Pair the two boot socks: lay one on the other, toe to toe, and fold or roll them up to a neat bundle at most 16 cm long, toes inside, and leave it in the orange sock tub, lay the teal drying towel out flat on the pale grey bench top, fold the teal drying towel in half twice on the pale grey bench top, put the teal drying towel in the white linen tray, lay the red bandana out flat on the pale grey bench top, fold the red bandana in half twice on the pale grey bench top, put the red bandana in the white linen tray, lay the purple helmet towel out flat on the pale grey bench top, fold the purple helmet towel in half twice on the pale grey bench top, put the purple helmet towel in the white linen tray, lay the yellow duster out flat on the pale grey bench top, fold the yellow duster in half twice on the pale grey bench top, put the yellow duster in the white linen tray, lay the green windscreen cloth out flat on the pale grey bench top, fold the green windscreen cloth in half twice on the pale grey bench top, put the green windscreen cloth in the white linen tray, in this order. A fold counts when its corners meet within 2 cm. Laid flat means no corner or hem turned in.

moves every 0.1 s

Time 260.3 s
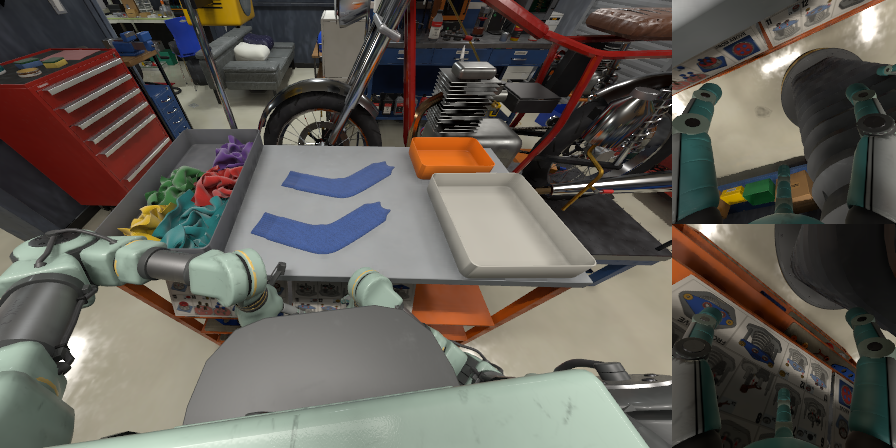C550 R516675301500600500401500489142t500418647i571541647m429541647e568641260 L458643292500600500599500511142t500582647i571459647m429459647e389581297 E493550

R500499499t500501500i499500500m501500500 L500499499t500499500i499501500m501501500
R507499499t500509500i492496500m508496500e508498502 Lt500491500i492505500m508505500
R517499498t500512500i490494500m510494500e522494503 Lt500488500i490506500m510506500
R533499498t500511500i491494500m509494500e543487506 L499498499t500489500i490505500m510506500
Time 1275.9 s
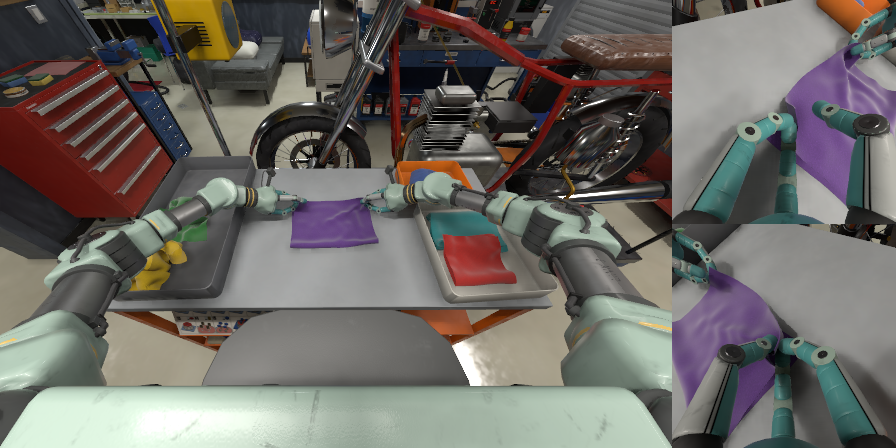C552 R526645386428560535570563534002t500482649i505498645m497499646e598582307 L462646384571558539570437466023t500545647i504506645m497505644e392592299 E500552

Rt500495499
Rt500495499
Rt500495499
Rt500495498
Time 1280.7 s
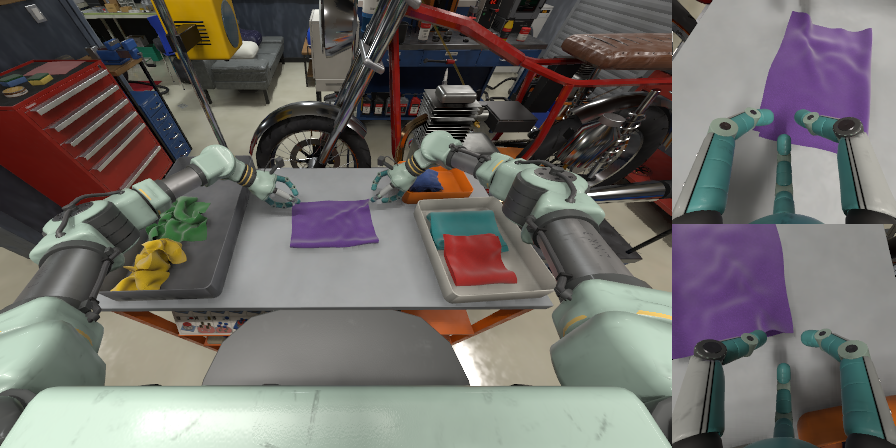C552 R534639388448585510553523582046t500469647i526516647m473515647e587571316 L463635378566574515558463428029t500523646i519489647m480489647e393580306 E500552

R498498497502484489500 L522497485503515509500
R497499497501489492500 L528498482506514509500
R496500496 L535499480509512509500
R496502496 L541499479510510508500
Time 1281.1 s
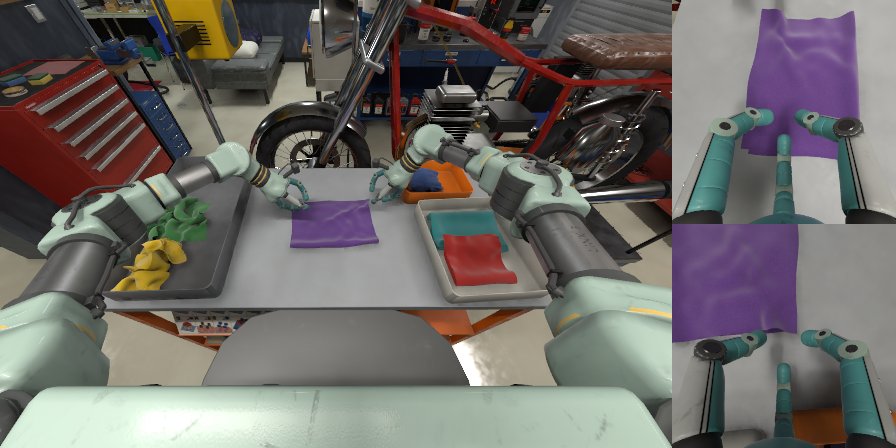C552 R534639387455589505545518588046t500469647i526516647m473515647e581569319 L472635373560579511549473417029t500523646i520489647m480489647e396578308 E500552

R495504495 L544499480510509508500
R495505496 L545499481509508507500
R495505497 L545500481508508507500
R495504497 L545500481508507507500
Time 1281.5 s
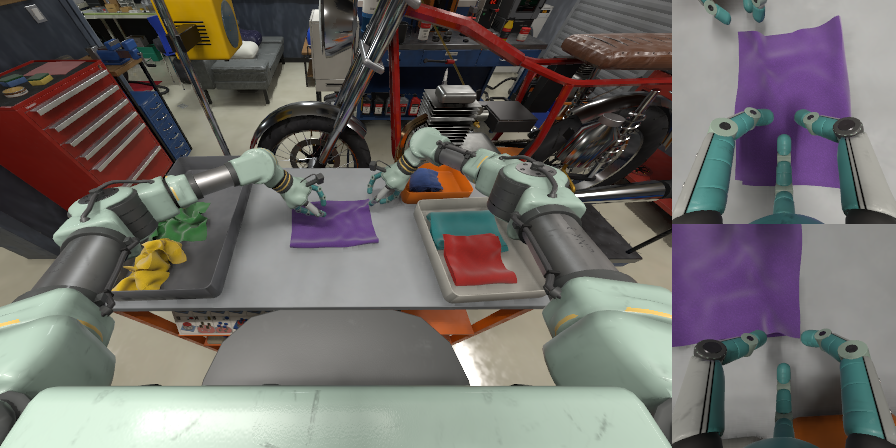C552 R532641387455589505544518588046t500469647i526516647m473515647e580570319 L486635367555583513543486411029t500523646i520489647m480489647e401577312 E500552

R495503497 L545501482508507506500
R495503497 L545502482508507506500
R495503496 L545503483507507505500
R495503496 L545504484505506505500
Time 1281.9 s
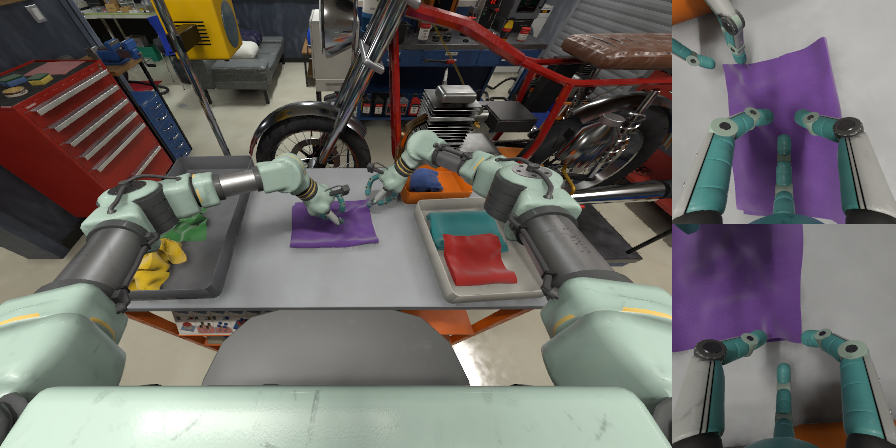C552 R530643387455589505545518588046t500469647i526516647m473515647e579571319 L500636362550585516536496407029t500523646i520489647m480489647e410577316 E500552

R494502496 L544505486504505504500
R494502497 L544506488503504503500e539501512
R494501497 L544506490503504502500
R494501497 L544507492503504502500
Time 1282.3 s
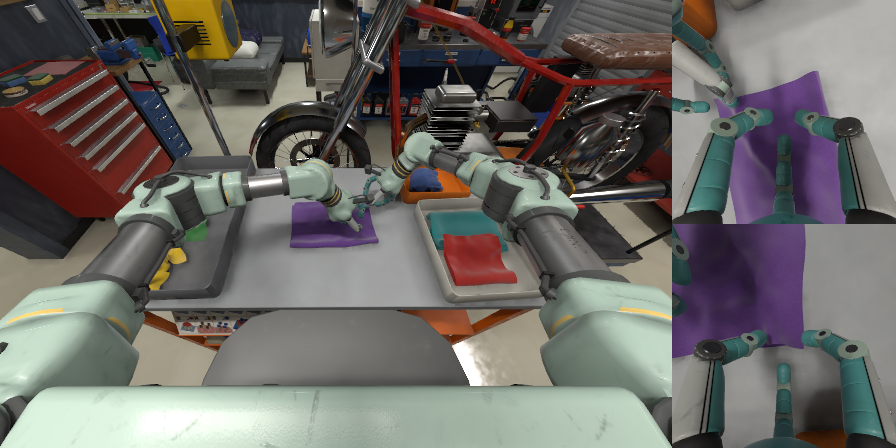C552 R528644386455589505545518588046t500469647i526516647m473515647e578572319 L515639359548586517532501405029t500523646i520489647m480489647e421577320 E500552

R494500497 L542508493503505502500
R495500497 L536508494503504502500
L528506495502503502500
R498499497 L517503496
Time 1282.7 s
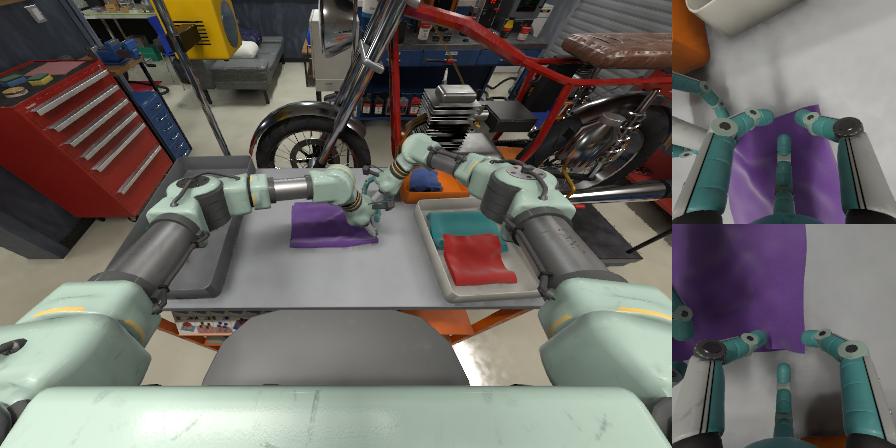C552 R527645386455589505545518588046t500469647i526516647m473515647e578572319 L525641357547587517528504404029t500523646i520489647m480489647e433579321 E500552

hold
R498498498
hold
hold
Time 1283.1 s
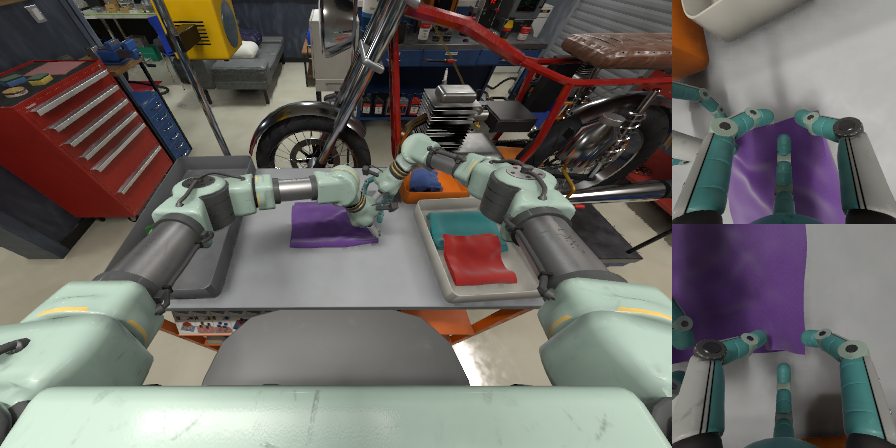C552 R527645386455589505545518588046t500469647i526516647m473515647e577572319 L528642357546587517527504404029t500523646i520489647m480489647e435579322 E500552

hold
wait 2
L498498499
hold
hold
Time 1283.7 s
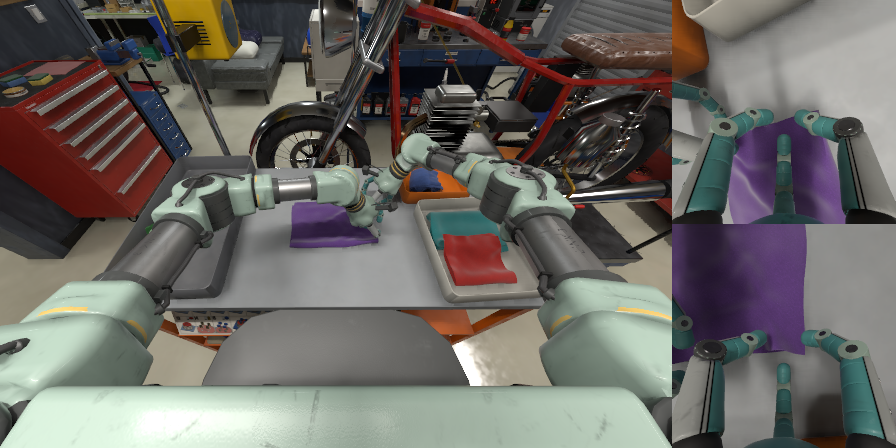C552 R527645386455589505545518588046t500469647i526516647m473515647e577572319 L527642357546587517527504404029t500523646i520489647m480489647e435579322 E500552

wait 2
R498498498
R496498497e491499503
R493498497e489498503
R491498498e488499504
